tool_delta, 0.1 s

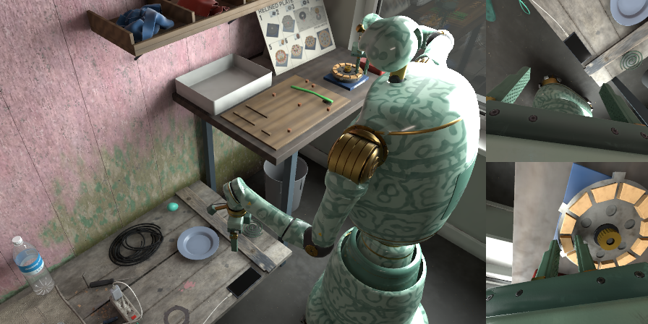R 514 874 1605, 1 100 0, -96 1 28, 25. L -23 1116 896, 0 100 0, 16 0 99, 110. Base. Camera 1746, 0 66 75, 100 0 0

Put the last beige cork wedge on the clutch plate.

R501502486500500500499 L500500500 B500500500
